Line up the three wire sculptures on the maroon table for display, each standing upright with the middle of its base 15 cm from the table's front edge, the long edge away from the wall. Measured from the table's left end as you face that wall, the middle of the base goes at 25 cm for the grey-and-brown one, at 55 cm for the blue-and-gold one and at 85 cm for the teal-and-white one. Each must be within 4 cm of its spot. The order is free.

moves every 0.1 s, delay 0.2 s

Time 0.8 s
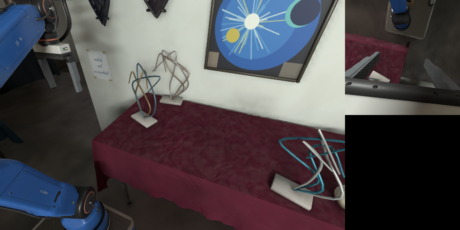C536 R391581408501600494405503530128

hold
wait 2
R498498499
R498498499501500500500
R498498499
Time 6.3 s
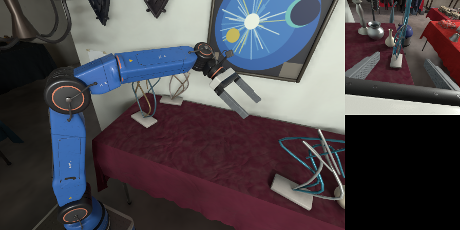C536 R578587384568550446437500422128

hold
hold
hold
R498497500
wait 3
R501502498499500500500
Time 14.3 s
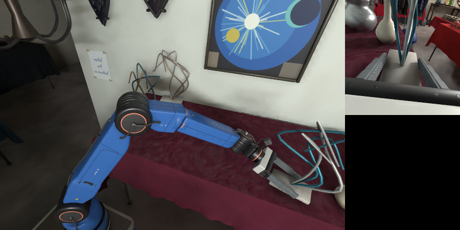C536 R631659350575534443439499421090

hold
hold
hold
R499496500
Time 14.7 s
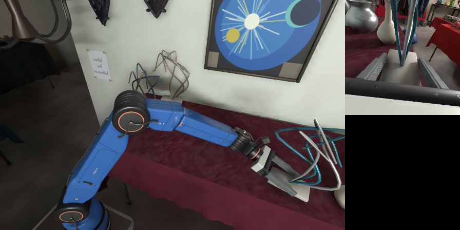C536 R630658351575533443440500420090

hold
R498496501
R495496503500499500500
R492496506500498500500
R490495510500497500500
R488495513500497499500
R485495516500497500500
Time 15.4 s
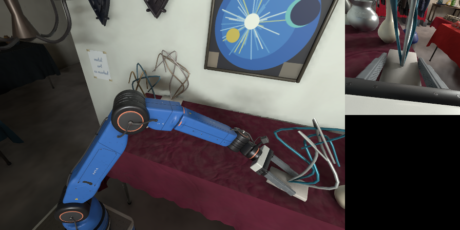C536 R629658352576534444441499419090

R484496516500496500500
R484496516500496500500
R485496515501496500500
R485496515501496500500
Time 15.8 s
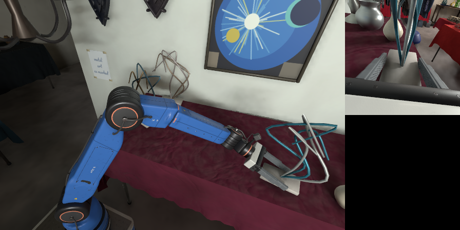C536 R623658358578533448445499417090

R485496514500496500500
R485496514500496500500
R486497514500496500500
R487497514500496500500
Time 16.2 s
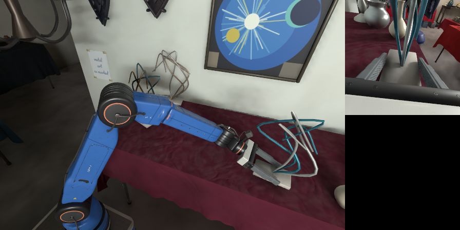C536 R618658364582533453450500414090

R487496515500495500500
R487496514500495500500
R487497513501496500500
R487498513501497500500
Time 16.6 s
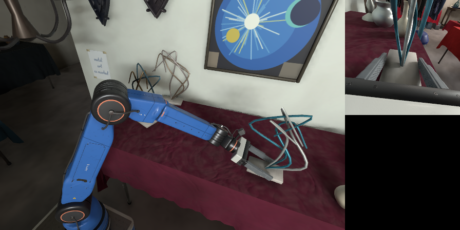C536 R613658370584533457455499411090

R487500513500497500500
R486505512500496500500
R489509509
R493510505500498500500
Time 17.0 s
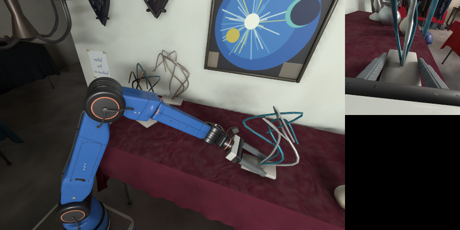C536 R608659375586534462460500408090

R496509502
R497507500
R498503499
hold
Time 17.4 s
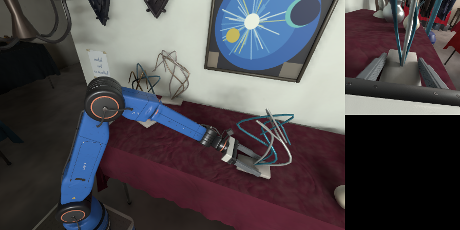C536 R605664378587533465463499407090

hold
hold
R499497500
R499500500500500500532
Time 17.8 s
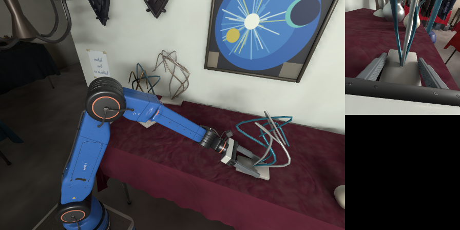C536 R605666378588533465463500407090

hold
hold
hold
hold
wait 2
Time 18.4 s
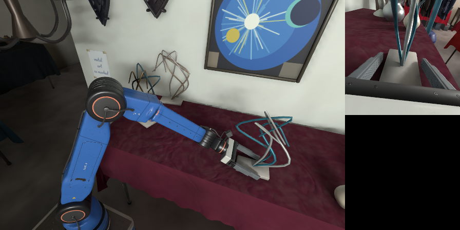C536 R605666378588533465463500407123

R495496501
R490494503
R485492506
R481492508500500500503
R476490510
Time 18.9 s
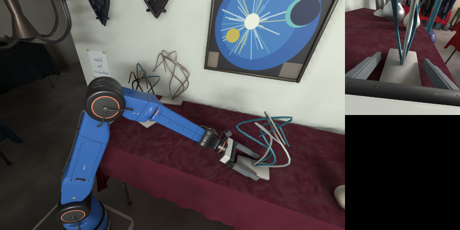C536 R603666379588533465463500407122

R472487511500500500505
R470487512
R471485512
R473487510
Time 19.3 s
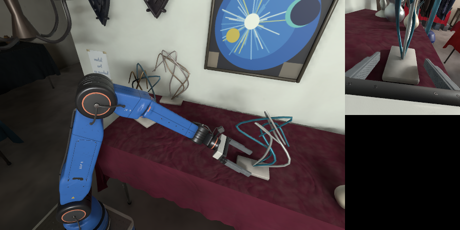C536 R594663383588533465463500407127

R477488508
R482492507
R488493504
R493495502
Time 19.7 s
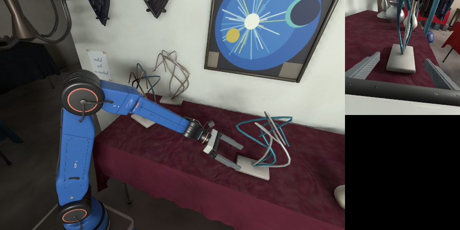C536 R584659387588533465463500407127

hold
hold
hold
hold
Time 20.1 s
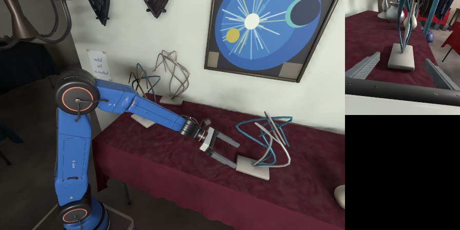C536 R580657388588533465463500407127

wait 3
R493496500
R485494500500500501500
R475492501501500502500
R468491502
R460488503501499502500
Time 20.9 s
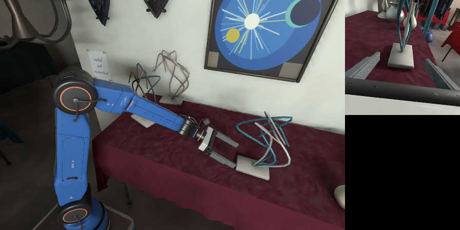C536 R578657388587534465463500407127

R454488504501499503500
R450488504501499504500
R450490505501499504500
R451490505502500503500
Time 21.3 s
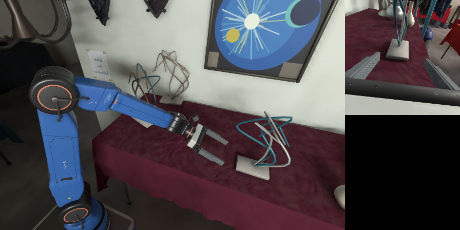C536 R563653389587537466464500407127

R452491506502500503500
R451491508501499503500
R450491509501499504500
R450492510501500504500
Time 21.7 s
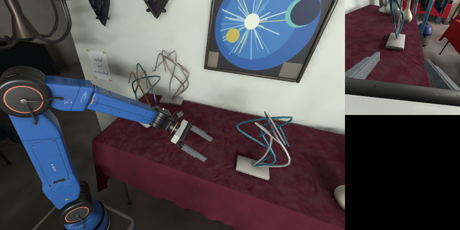C536 R543650391585541468465500406127

R452494510502500504500
R452495510502499503500
R452495510501499503500
R452496512501500503500
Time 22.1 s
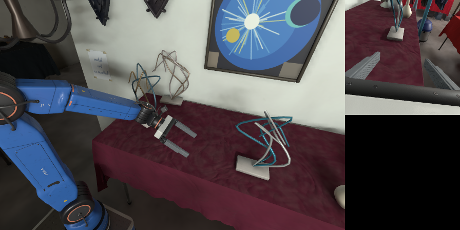C536 R524647395584545469466499406127

R453497514501500503500
R452496514501500503500
R451495513501500504500
R451495513501501504500
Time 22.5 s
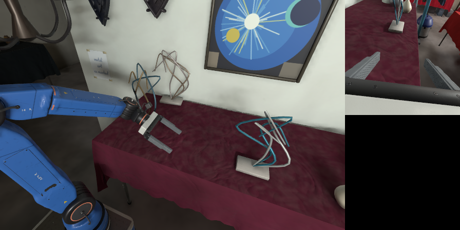C536 R505646400583548471467500406127

R451496514501501503500
R452497516501500503500
R453497517502500503500
R453498517502500504500
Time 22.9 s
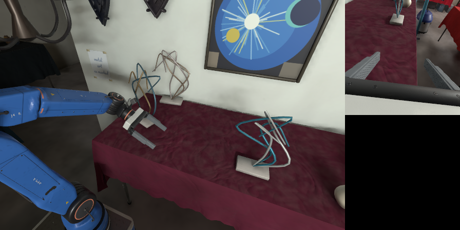C536 R485645405581551471466499406127

R453499518
R453500517501501503500
R454500517501501503500
R454499519
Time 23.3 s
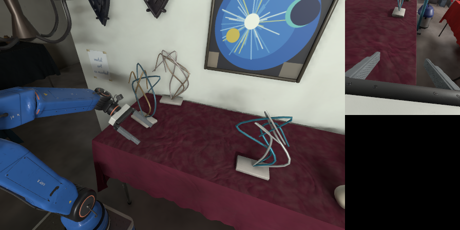C536 R466645411579555472467500406127

R455499523500502501500
R455499529500503501500
R456499534500503501500
R457500536500503501500
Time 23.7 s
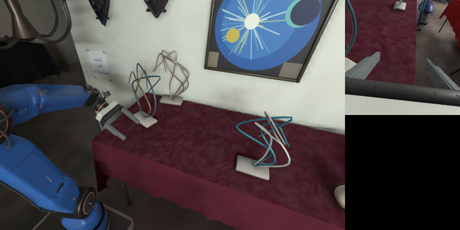C536 R448645419578557472466500406127

R458502536
R463503537500503500500
R468502538500503500500
R475501538499503500500
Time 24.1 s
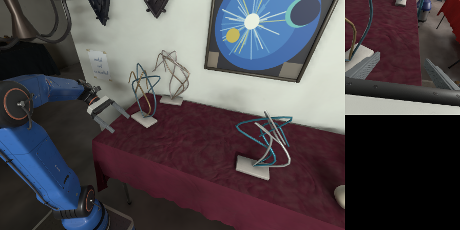C536 R431646432576557469463500407127

R481500536499504499500
R488500540499506497500
R492501545498507496500
R497503550497507495500
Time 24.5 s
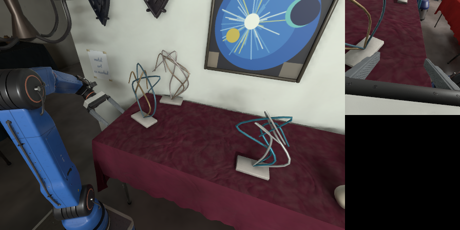C536 R420647447575556465459499409127

R503505551497507495500
R508506549498507495500
R512506545498508495500
R518506539497508494500
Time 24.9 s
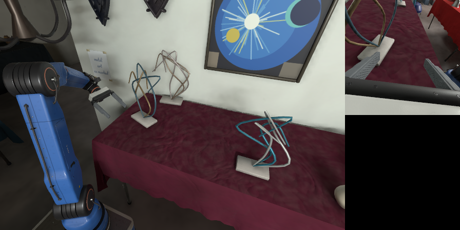C536 R418648467574550456450499414127

R524506535496508494500
R527506527496508495500
R526506521497507496500
R522504514498505496500
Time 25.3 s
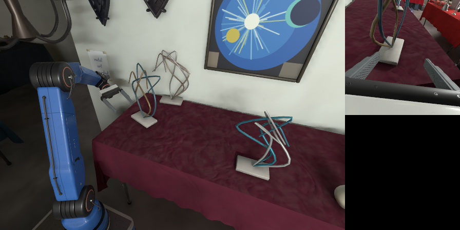C536 R425652484572543445440499420127

R517502510498503497500
R510500505
hold
hold
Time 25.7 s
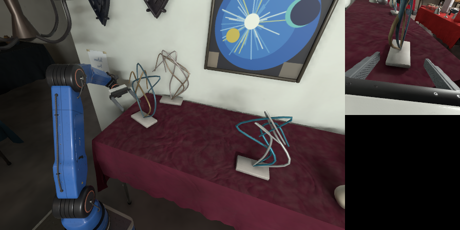C536 R434654491569538438433499426127

hold
hold
hold
R501501498500500499500
R503504497
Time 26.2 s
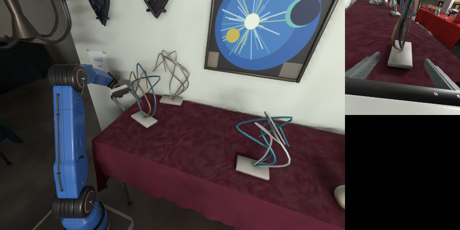C536 R435654491569537438433499426127

R506508495
R508510493499500499500
R510513491
R512514490499501499500
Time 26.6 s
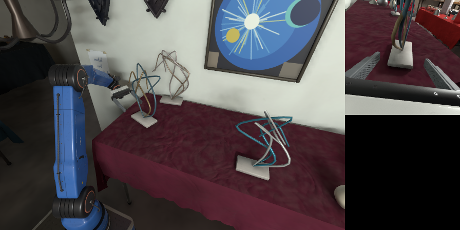C536 R436656490569537438433500426127

R513512488499501498500
R514511487498500498500
R514508486
R514505485499500499497
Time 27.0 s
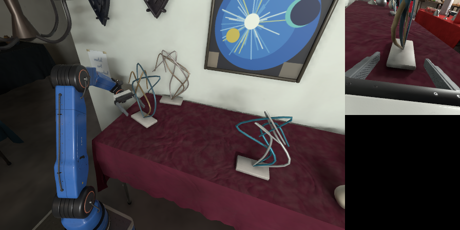C536 R441662487569534436432500426127

R515503485
R516503485500500500494
R516503484500500500500
R516502483
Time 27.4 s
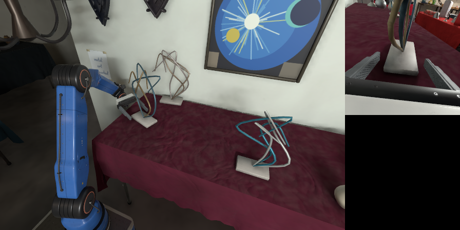C536 R447666481570532436432500426127

R515501485
R513499486500500499500
R510498489
R507498492500500500497
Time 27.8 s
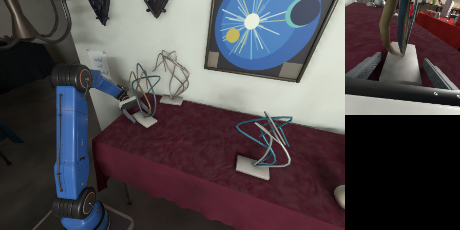C536 R454667475570531436432500426121

R503498496500500500500
R501498498
hold
hold
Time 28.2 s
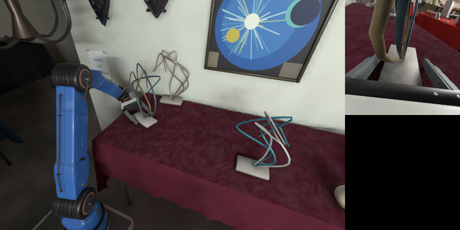C536 R457667472570531436432500426118

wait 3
R499498499500500500460
R499498499500500500460
R499498499500500500460
R500498500500500500460
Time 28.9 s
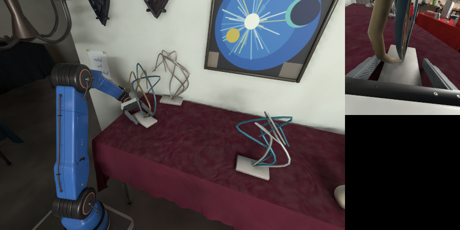C536 R457667472570531436432500426118

R500498499500500500460
R500498499500500500490
R500498499500500500490
R500498499500500500490
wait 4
R500495500
R500491499
R501486498
R503484496
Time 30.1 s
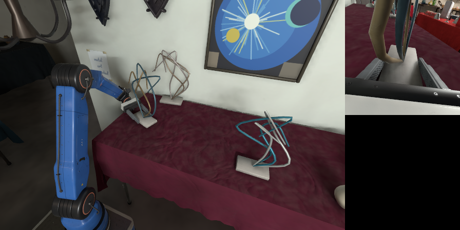C536 R457667472570531436432500426090

R507482492499499499500
R511483488
R514486484500499498500
R515491483500499498500
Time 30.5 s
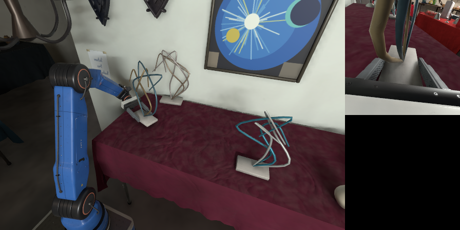C536 R459663470570531436433499426090

R516494483499498498500
R516496484499497499500
R516497484500497498500
R515495483500497498500
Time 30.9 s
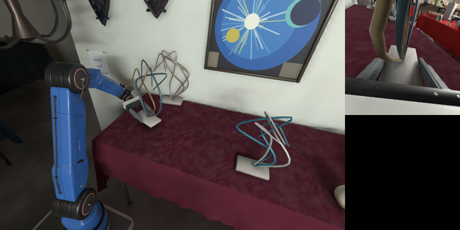C536 R465660464571532437434499425090

R516496484500497498500
R516496485499497499500
R516496484500498498500
R515496483500498498500
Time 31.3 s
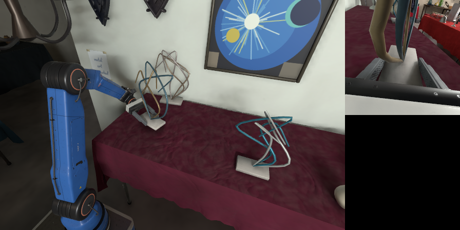C536 R472660458574532441438499422090

R515496484500497498500
R515495485499497499500
R515495485500497498500
R515495485500497498500
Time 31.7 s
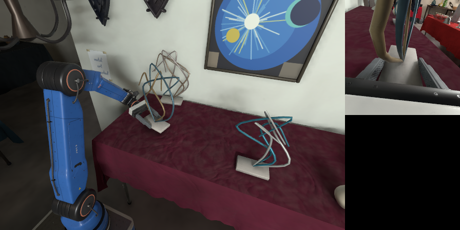C536 R479660451576532444441499419090

R516495484500497498500
R516496484
R516497484500498498500
R516497484500497498500
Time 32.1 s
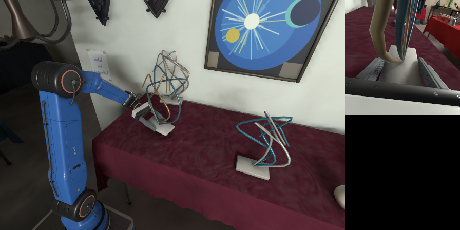C536 R486660445579532447444499417090

R516496483499497498500
R515497483499497498500
R515497485500497498500
R515496485500497499500
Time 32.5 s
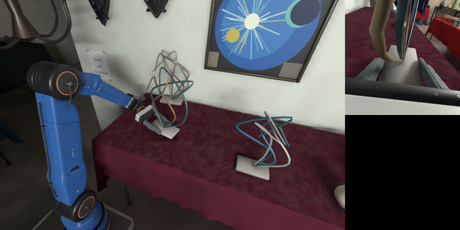C536 R493660439581532450447499415090

R516495485500497499500
R516496484500497498500
R516496484500498497500
R516496484500498498500
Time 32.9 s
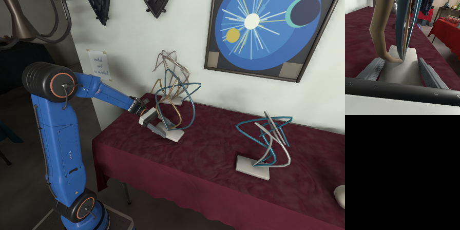C536 R500660433582532453451498413090

R516496484500497498500
R516495484500497498500
R516495484500497498500
R517495484500498498500
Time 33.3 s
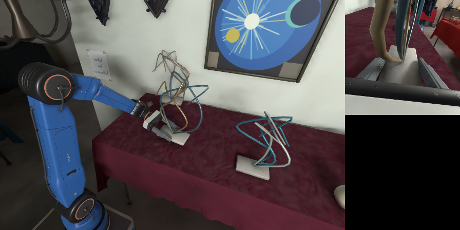C536 R507660427584532457455499411090

R517495483500498498500
R517496484500498498500
R515496485500497498500
R512496488
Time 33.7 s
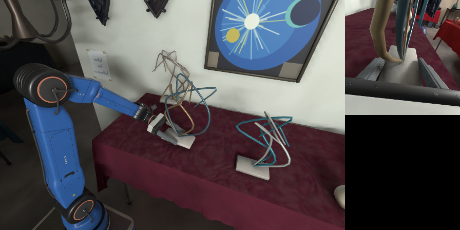C536 R515660420586532460458499409090

R508495490500498498500
R506495493
hold
hold
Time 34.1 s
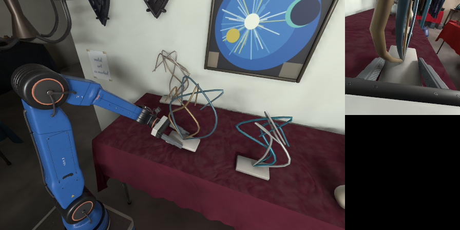C536 R520660415587532463461499408090

hold
R501496498499500498500
R503496496
R504497495
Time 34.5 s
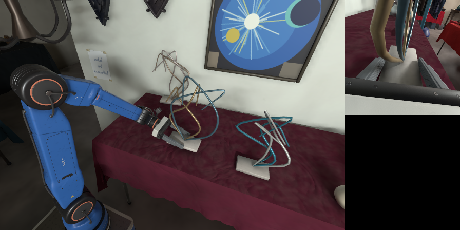C536 R521660414588531463461499408090

R505497494500500498500
R507498493
R508499493500499497500
R508500493
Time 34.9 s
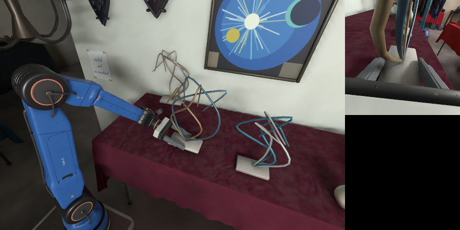C536 R523660413588531463461499408090

R508501493
R507502494499500498500
R506502495
R506502496499499498500
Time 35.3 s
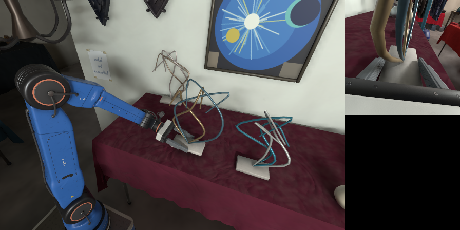C536 R527662410588530464462500407090

R506503497
R504504498
R502504498
R500502498
